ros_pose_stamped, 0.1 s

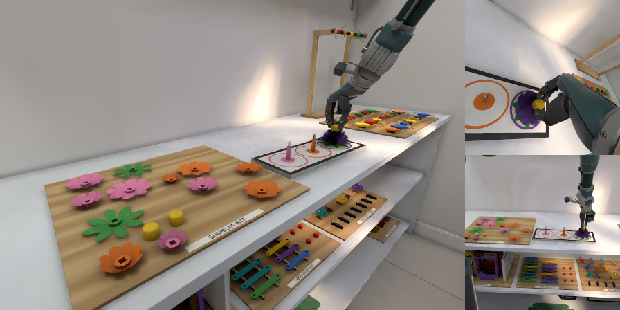R 265 -654 80, 0 0 -100, 79 -61 -1, 21, tips 15 27 124, 24 62 126, 6 63 126, -10 40 66, -21 39 60. Base. Camera 100 158 261, 54 -77 -35, -82 -57 -2
pose: {position: {x: 0.2647, y: -0.6539, z: 0.0804}, orientation: {x: -0.897, y: -0.443, z: 0.001, w: 0.003}}
gripper: {position: 0.0211}
thumb: {thumb_x: 0.0150, thumb_y: 0.0266, thumb_z: 0.1242}
index: {index_x: 0.0238, index_y: 0.0622, index_z: 0.1261}
middle: {middle_x: 0.0065, middle_y: 0.0631, middle_z: 0.1260}
ring: {ring_x: -0.0099, ring_y: 0.0400, ring_z: 0.0663}
little: {little_x: -0.0211, little_y: 0.0391, little_z: 0.0596}
base: {forward: 0.0000, left: 0.0000, turn_left: 0.000}

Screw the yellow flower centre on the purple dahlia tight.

pose: {position: {x: 0.2646, y: -0.6536, z: 0.0804}, orientation: {x: -0.929, y: -0.371, z: 0.001, w: 0.004}}
gripper: {position: 0.0038}
thumb: {thumb_x: 0.0170, thumb_y: 0.0446, thumb_z: 0.1202}
index: {index_x: 0.0228, index_y: 0.0552, index_z: 0.1241}
middle: {middle_x: 0.0055, middle_y: 0.0571, middle_z: 0.1230}
ring: {ring_x: -0.0099, ring_y: 0.0400, ring_z: 0.0634}
little: {little_x: -0.0211, little_y: 0.0391, little_z: 0.0576}
